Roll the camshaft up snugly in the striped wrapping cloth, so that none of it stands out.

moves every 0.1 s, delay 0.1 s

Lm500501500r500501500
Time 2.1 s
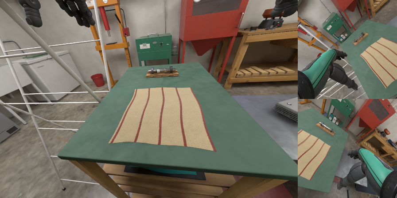C536 R550503288501600499523500597096t515488623i521606624m504606625r487607622l472604602e606499225 L461496310500600500476500403096t515512623i521394624m504394625r487393622l472396602e394504266

L508503502t500494501i500506501m500506500r500506500l500504502
L520509506501499500500t500489501i500511501m500512500r500512500l500509504
L534516511502498500500t500489501i500512501m500512500r500512500l500508504
L543521514502497500500t500487500i500512500m500512500r500512500
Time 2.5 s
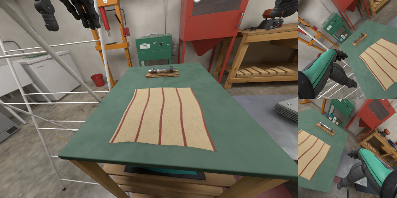C536 R550503288501600499523500597096t515488623i521606624m504606625r487607622l472604602e606500225 L466499311500600500477500403087t515504624i521403626m504402625r488402622l472402605e396504267

L546523515502497499500t500488500i500512500m500512500r500512500l500505503
R500499499 L547523515502497499500t500488500i500511500m500512500r500512500l501510503e525492515
L546522516503496499500t500487500i500511500m500512500r500512500l501510503e527492514
L546522518503496500500t500489500i500512500m500512500r500512500l500510501e530493515
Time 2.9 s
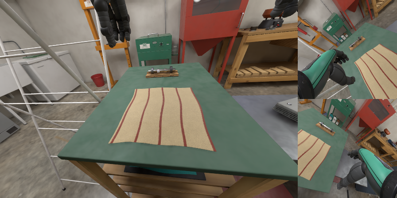C536 R550503288501600499523500597096t515488623i521606624m504606625r487607622l472604602e606500225 L485508317500600503481503402058t515490624i521417626m504417625r488417622l473412609e405502274

L543524522503497499500t500490500i500511500m500511500r500511500l499507499e531497516
L540524528503497499500t500492500i500506500m500505500r500505500
L534524534503497499500t500498500i500503500m500504500r500503500l500507499
L528523539t500497500l500504500
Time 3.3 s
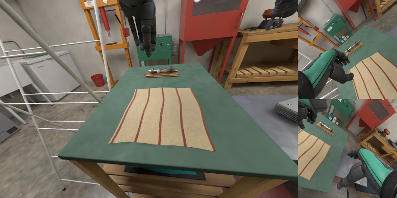C536 R550504288501600499523500597096t515488623i521606624m504606625r487607622l472604602e606500225 L502517327500600506486506401035t515478624i521429626m504428625r488428622l473422609e417500280

L521522544502499499500t500494499i500505499m500503499l500505500e524508513
L514521548502499499500t500498500i500501500m500501500r500501500l500502500e521509511
L507519550503499500500e518511510
L503518551m500499500e519513511
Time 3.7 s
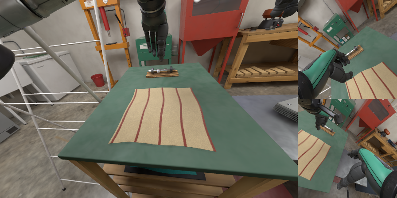C536 R550503288501600499523500597096t515488623i521606624m504606625r487607622l472604602e606499225 L510526345501600507487508401029t515475624i521431625m504430625r488429622l473427609e428503286

L501517552503500500500i500499500e519513510
L501516552503500499500t500501500e521513509
L500517552e525515509
L500516553502499500500e531516507
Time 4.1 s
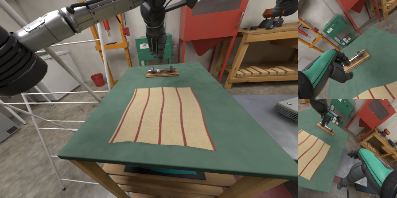C536 R550503288501600499523500597096t515488623i521606624m504606625r487607622l472604602e606499225 L512533365501600510487510401032t515476624i521430625m504430625r488429622l473427609e437507290

L500514548503499500500e533514505
L500511540
L499507526
L499503512
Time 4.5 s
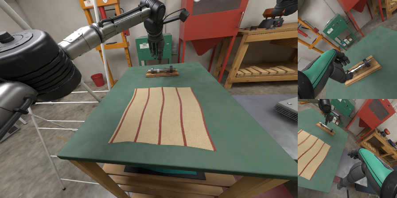C536 R550503288501600499523500597096t515488623i521606624m504606625r487607622l472604602e606499225 L512540383501599511488511401032t515477624i521430625m504430625r488429622l473427609e450513292

hold
L499498500
hold
L501501500
L506508499498500500500
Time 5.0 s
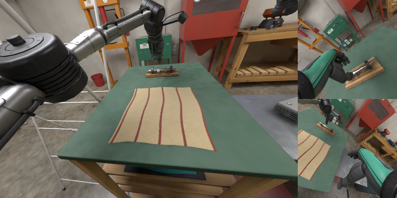C536 R550503288501600499523500597096t515488623i521606624m504606625r487607622l472604602e606499225 L512540385501599512488512401032t515477624i521430625m504430625r488429622l473427609e453515292

L510517498495501500500
L509524498495501501500
L505527499496500501500
L501525500
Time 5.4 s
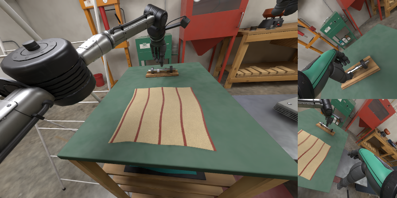C536 R550503288501600499523500597096t515488623i521606624m504606625r487607622l472604602e606499225 L515546384501600507487507401032t515477624i521430625m504430625r488429622l473427609e457517292

L500519500499500500500
L499511500
hold
hold
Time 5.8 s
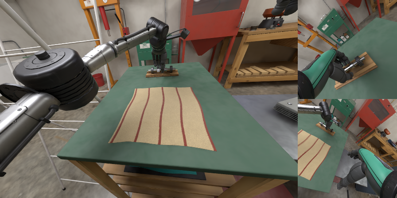C536 R550503288501600499523500597096t515488623i521606624m504606625r487607622l472604602e606499225 L515554384500600505488505401032t515477624i521430625m504430625r488429622l473427609e456521293

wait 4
L500498499
hold
hold
hold
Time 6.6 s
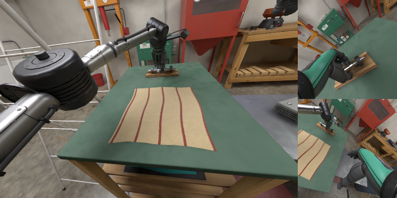C536 R550503288501600499523500597096t515488623i521606624m504606625r487607622l472604602e606499225 L515554384500600505488505401032t515477624i521430625m504430625r488429622l473427609e456521293

L500499500
L500498500t500497500i500503500m500502500r500503500l500502500
Lt500495500i500505500m500504500r500505500l500505500
Lt500495500i500505500r500505500
Lt500495500i500505500m500504500r500505500l500505500
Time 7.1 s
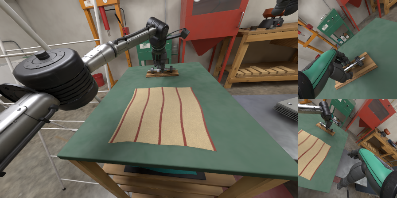C536 R550503288501600499523500597096t515488623i521606624m504606625r487607622l472604602e606499225 L515554384500600505488505401028t515475624i521432625m504431625r488432622l473429609e456521293

Lt500496500i500505500m500504500r500505500l500505500
Lt500496500i500505500m500504500r500505500l500505500
Lt500496500i500501500m500504500r500505500l500505500
Lt500496500m500504500r500505500l500505500
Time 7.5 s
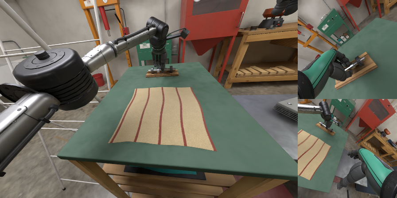C536 R550503288501600499523500597096t515488623i521606624m504606625r487607622l472604602e606499225 L515554384500600505488505401017t515469624i521438626m504436625r488438622l473435609e456520293

Lt500498500m500504501r500501500l500505500
Lt500501500m500504501l500505500
Lm500505500l500505500
Lm500506500l500505500
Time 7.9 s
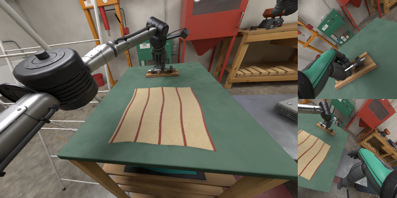C536 R550503288501600499523500597096t515488623i521606624m504606625r487607622l472604602e606499225 L515553384500600505487505401014t515468625i521437626m504441626r487439622l473441609e456521293

Lt500496499i500502499m500501499r500501500l500501500
Lt501489497i500505499m500501499r500502499
Lt501483495i500507498m500501498
Lt501484495i500507498m500504498r500502499
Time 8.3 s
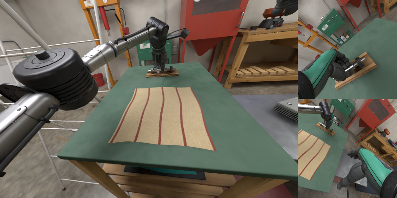C536 R550503288501600499523500597096t515488623i521606624m504606625r487607622l472604602e606499225 L515554384500600505487505401013t515468625i521439625m504442626r487440622l473444609e456521293

Lm500505498
Lt500491498i500504499m500504498
L500497500
L500487499
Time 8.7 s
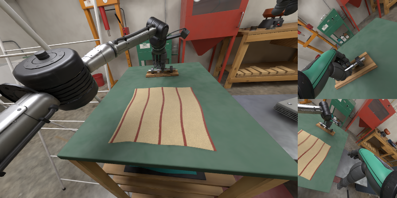C536 R550503288501600499523500597096t515488623i521606624m504606625r487607622l472604602e606499225 L515554384500600505487505401010t515466624i521440625m504442626r487440622l473444609e456521293

L499477496
L498472488t501491497i500504499m500504499l500501500
L497477482499501500500l500502500e482484497
L497486485t500497499
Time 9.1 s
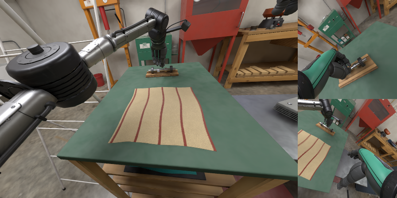C536 R550503288501600499523500597096t515488623i521606624m504606625r487607622l472604602e606499225 L515547382500600505487505401000t516458622i521444624m504446624r487442621l473444609e456518292

Lt499504503i500501501m500502501r500504501l500503500
L500501499500500500500t499504503m500503501
Lt500502502i500502501r500504500
Lt500497500i500504500r500505500
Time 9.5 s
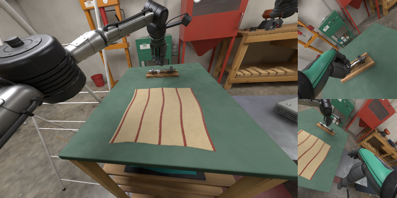C536 R550504288501600499523500597096t515488623i521606624m504606625r487607622l472604602e606500225 L515544379500600504487504401000t515460624i521445625m504448625r487444622l473447610e452515292

L500499501t500507500i500495500m500491500r500494500l500492500
L501500504500499500500t500513500i500488500m500487500r500488500l499487500
L502502508500498500500t500515500i500486500m500486500l498485500
L503503510500498500500m500489500r500490500l500490500
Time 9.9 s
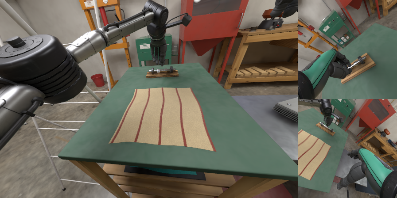C536 R550503288501600499523500597096t515488623i521606624m504606625r487607622l472604602e606500225 L515544379501600505487505401007t515464624i521442625m504442625r487442622l473441610e453515292

L502502510500498500500t500505500r500494500l501493500
L502501509
L501503506501499500500
L501506503500499500500
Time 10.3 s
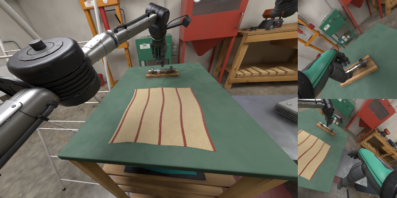C536 R550504288501600499523500597096t515488623i521606624m504606625r487607622l472604602e606500225 L515545383501600504490504401027t515474624i521432625m504432625r487431622l473430610e461517291

L500510501
L500514500499500500500
L499516500
L500516500499500500500
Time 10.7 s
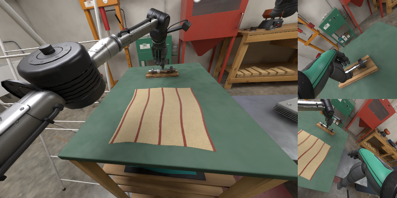C536 R550504288501600499523500597096t515488623i521606624m504606625r487607622l472604602e606500225 L516549384501600503490504401028t515475624i521432625m504431625r487431622l473429610e462519292

L500514500
L500511500499500500500
L500507500
hold
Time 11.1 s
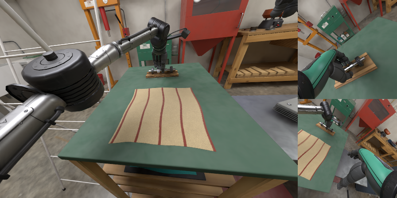C536 R550504288501600499523500597096t515488623i521606624m504606625r487607622l472604602e606500225 L516555384500600502490502400028t515475624i521432625m504431625r487431622l473429610e460521293

L500501499
hold
hold
L500500500
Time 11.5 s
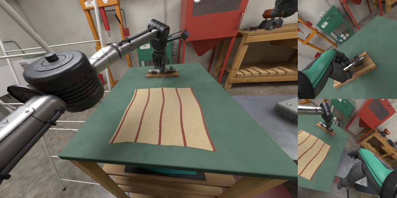C536 R550504288501600499523500597096t515488623i521606624m504606625r487607622l472604602e606500225 L516556384500600502490502400027t515474624i521432625m504431625r487431622l473429610e460522293

Lt500498500i500502500m500502500r500503500l500502500
Lt500496500i500505500m500505500r500505500l500504500
Lr500505500l500504500
Lt500496500i499500500m500505500r500505500l500505500
Lt500497500i500498500m500505500r500505500l500505500
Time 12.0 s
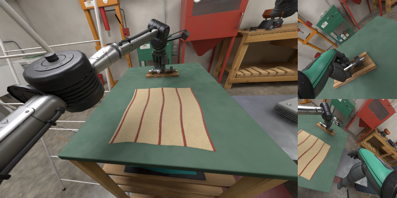C536 R550504288501600499523500597096t515488623i521606624m504606625r487607622l472604602e606500225 L516556384500600502490502400020t515471624i521436625m504436625r487435622l473433610e460522293

L500499500t500497500m500505500r500501500l500506500
Lt500497500m500505500r500499500l500506500
Lt500496500m500505500l500506500
Lt500501500m500505500l500506500
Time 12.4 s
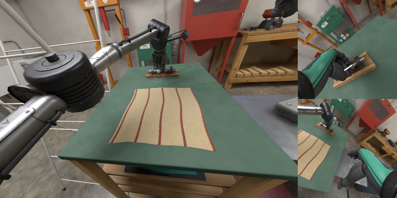C536 R550503288501600499523500597096t515488623i521606624m504606625r487607622l472604602e606500225 L516556384500600502490502400016t515468624i521433626m504441625r487437622l473440610e460522293

Lt500497499i500503499m500501499r500501500l500500499
Lt501490497i500506498m500502498r500502499
Lt502483495i500509498m501502498r500503499
Lm501504498
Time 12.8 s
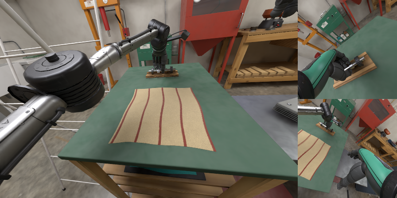C536 R550503288501600499523500597096t515488623i521606624m504606625r487607622l472604602e606500225 L516556384500600502490502400012t515466624i521436624m504442625r487437622l473441609e460522293

Li499507498m501506497l499501501
Lt500492498i500505499m500505498
L499496500i500504499
L499492499i500502500
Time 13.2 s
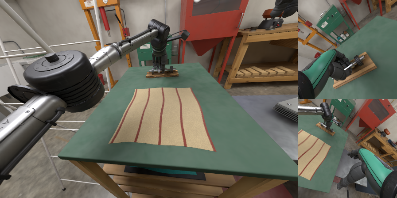C536 R550503288501600499523500597096t515488623i521606624m504606625r487607622l472604602e606499225 L516556384500600502490502400010t516465624i521439624m504442625r487437621l472442610e460522293

L500486499t499490497i500503499m500506498l500501500
L501483497
L500481493501501500500t499489496i500505498m500507497
L498482490501502500500t499487496i500505499
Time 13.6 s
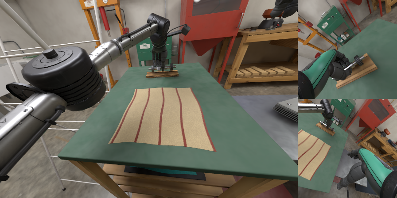C536 R550503288501600499523500597096t515488623i521606624m504606625r487607622l472604602e606499225 L516551384501600502490502400009t516465624i520438624m504442626r487438621l472443610e461520292

L497482488501502500500t500485495i500506499m500507497r501502499
L498484488500503500500
L499489492t499485495i500507498m501508497l500501500
L500495496500501500500
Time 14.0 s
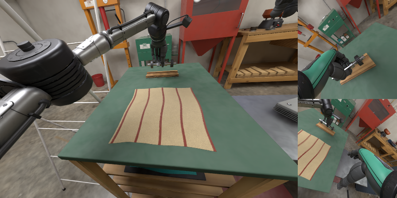C536 R550503288501600499523500597096t515488623i521606624m504606625r487607622l472604602e606500225 L515544379501600503487503401008t516464624i520439625m504442626r488438621l472443610e455517292

hold
hold
hold
B496500500
B486500500
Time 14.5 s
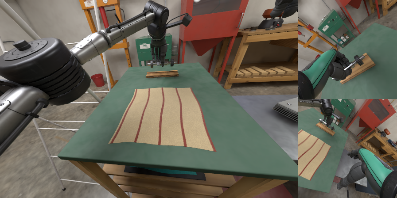C536 R550504288501600499523501597096t515488623i521606624m504606625r487607622l472604602e606499225 L515544379500600503487503401008t516464624i520440625m504442626r488438621l472444610e454516292

B471500500
Lt498486495i501505499m500509496r500501500 B456500500
B444500500
B438500500
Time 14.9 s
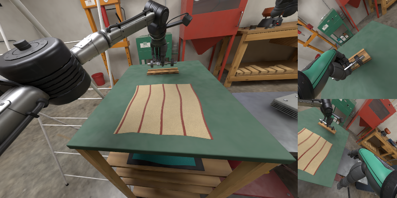C536 R550504288500600499523501597096t515488623i521606624m504606625r487607622l472604602e606499224 L515544379500600503487503401008t516464624i520440625m504442626r488438621l472444610e454516291

B438500500
B442500500
B450500500
B462500500
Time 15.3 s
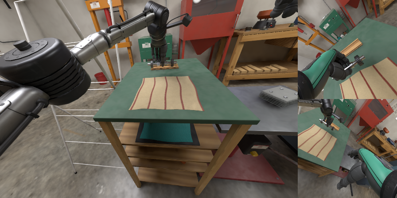C536 R550504288501600500523500597096t515488623i521606624m504606625r487607622l472604602e606500225 L515544379501600504487504401008t516464624i521440625m504442626r488437622l472444610e454516293

B478500500
hold
hold
hold
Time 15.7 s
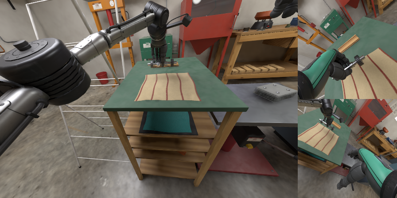C536 R550503288501600500523500597096t515488623i521606624m504606625r487607622l472604602e606500226 L515544379501600504487504401008t516464624i521440625m504442626r488437622l472444610e454517293

Lt497486495m500510495
hold
hold
hold
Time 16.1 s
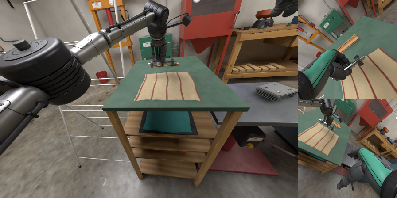C536 R550503288501600500523500597096t515488623i521606624m504606625r487607622l472604602e606500225 L515544379501600504487504401008t516464624i521440625m503442626r488437622l472444610e454516293

hold
hold
hold
R503507504500496500500t500502501i500498501m500497500r500497500l500498501 L501500489
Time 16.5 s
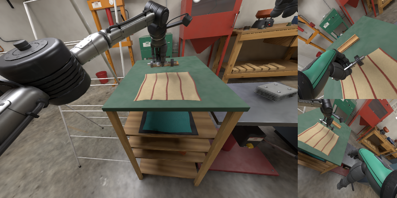C536 R550504288501600499523501597096t515488623i521606624m504606625r487607622l472604602e606499225 L515544379500600503487503401008t516464624i521440625m503442626r488437622l472444610e454516292

R508517511500492500500t500508501i500492501m500492500r500492500l500494503 L503502478499501500500
R512525516500489500500t500511501i500489501m500488500r500488500l500492504 L504504469
R513528518501488500500t500512501i500487500m500488500r500488500 L504503464498501500500
R514530519501486500500t500512500i500489500m500488500r500488500l500496502 L504503460498501500500
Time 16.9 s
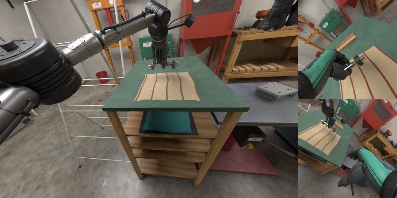C536 R553509292501600499514501599088t515495624i521598626m504599625r488599622l472599605e609504225 L516545372500600503486503401008t515464624i521440625m503442626r488437622l472444610e447516293

R514531520500485500500t500512500i500489500m500488500r500489500l501493503 L505504459498502500500e478496498
R514531520500486500500t500512500i500495500m500497500r500494500l501492503 L504508461e480495497
R514530519500487501500t500501500i500499500m500499500r500499500l501492502 L501512464
R512526517501489501500t500504500i500497500m500498500r500498500l500495501 L499515472
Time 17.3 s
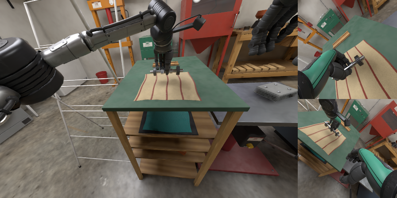C536 R558521300501600499494501600060t515509624i521585625m504585625r488585622l473591608e614513224 L518547357500600502484502401008t515464624i521440625m503442626r488437622l472444610e437514292

R510521514501490500500t501518497i500489499m500492499 L498517479
R507516510501492500500t500501500i500498500m500498500r500498500e503506497 L499516488498501500500
R506512508500494500500t500496500m500499500 L499513495t497486495i500504498m501510495
R503505504m500502500 L500506499
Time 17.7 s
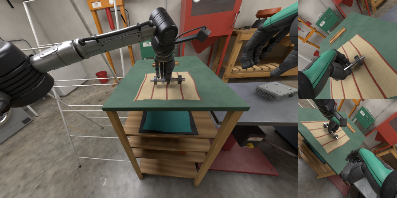C536 R562531306500600500480500598044t516521623i521578625m504581625r488584622l473586609e616519223 L517554348500600501484501401008t515464624i521440625m503442626r488437621l472444610e432516292

L500503499
hold
R500499499
hold
hold
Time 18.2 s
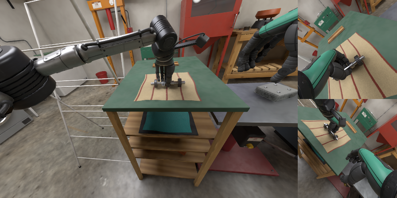C536 R563533308500600500478500597057t515511624i521583625m504583625r488584622l472586609e617520223 L517556348500600500483500401007t515464624i521440624m504442626r488437621l472444610e432517293

hold
R499499499
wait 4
L500500500t498490496i500503499m501508496
Lt499497499i500501500m500503499r500501500
Lt500501500i500499500m500499500r500499500l500499500
Lt500501500i500498500m500498500r500498500l500498500
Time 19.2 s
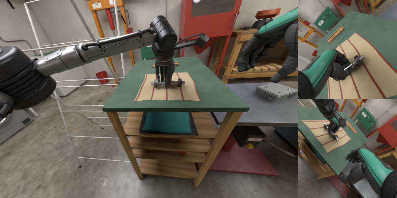C536 R563533307500600500478500597057t515511624i521583625m504583625r488584622l473586609e617520223 L517557348500600500483500401009t515465624i520440624m504442626r488438622l472444610e432517293

Lt500501500i500497500m500498500r500497500l500497500
Lt500502500i500497500m500498500r500497500l500497500
Lt500506500i500493501m500493500r500495500l500493500
Li501492501m500491499r500497500l499490500
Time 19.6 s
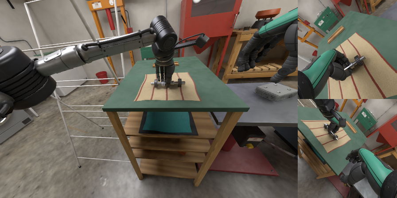C536 R563533307500600500478500597057t515511624i521583625m504583625r488584622l473586609e617520223 L517556348500600500483500401014t515467624i520437624m504440626r488434622l472440610e432517293

Li501495501m500494499r500499500l500492500
Lt500502500i500499500m500499499r500501500
R499500501 L499498499t500504500i500499500m500498500r500499500l501496500
R492505506500501500500 L499486499t500509500i500493500m500493500r500493500l500491500
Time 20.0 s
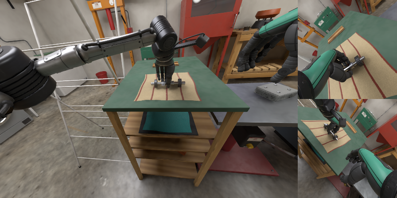C536 R563533307500600500478500597057t515511624i521583625m504583625r488584622l473586609e617520223 L517556348500600500483500401025t515472624i521431625m504433625r488432622l472432610e432517293

R483511513500502500500 L498474499t500514500i500487500m500487500r500487500l500487500
R475517520500503500500 L488468495500502500500t500515500i500487500m500486500r500487500l500486499
R471520524500504500500 L475473490500505500500r500490500
R468521526500504500500 L462483485499508500500
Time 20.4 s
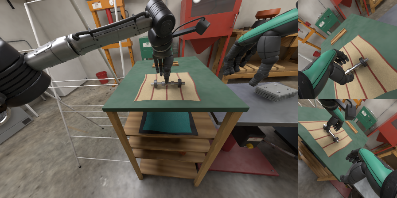C536 R556538313500600499481501598057t515511624i521583625m504583625r488584622l472586609e614519228 L514547347500600500481500402052t515486624i521419625m504419625r488420622l472417609e431515292

R467521526500504500500 L455494482499509500500e452504486
R468521526500504500500e480497528 L453502481499509500500e449509483
R470521524500504500500 L456507481499509500500e453511481
R474516521501503500500 L467515485498506501500
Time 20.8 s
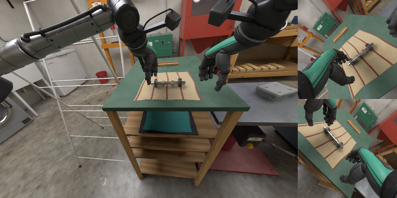C536 R543546324500600498486502599057t515511624i521583625m504583625r488584622l472586609e607519240 L497544340500600501470501405058t515490624i521417625m504417625r488416622l473415609e413516286

R480514516501502500500 L479521489
R489508510 L492516495
L498506498
L500500499500500500500
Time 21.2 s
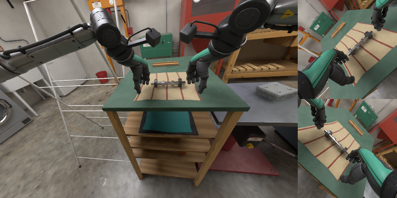C536 R536551329500600499489501599057t515511624i521583625m504583625r488584622l472586609e601519247 L489551336500600499466499406058t515490624i521417625m504417625r488416622l473415609e403520281

hold
R500499499
hold
hold
L500500500
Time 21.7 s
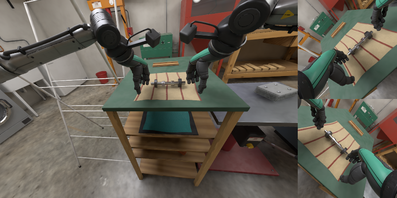C536 R536551329500600499489501599057t515511624i521583625m504583625r488584622l472586609e601519247 L489551336500600499466499406058t515490624i521417625m504417625r488416622l473415609e402520282

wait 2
R499507501500501500500 L499507501
R499515502 L499515501
R499519501 L499519501
R500516501 L499515501
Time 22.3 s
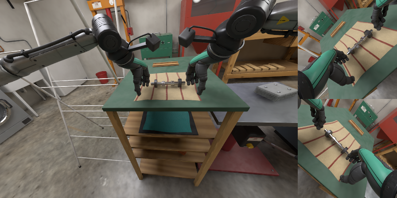C536 R536554330500600499490501599057t515511624i521583625m504583625r488584622l472586609e601520248 L489554337499600499466499406058t515490624i521417625m504417625r488416622l473415609e402522282

R500509500 L499509500
hold
hold
hold
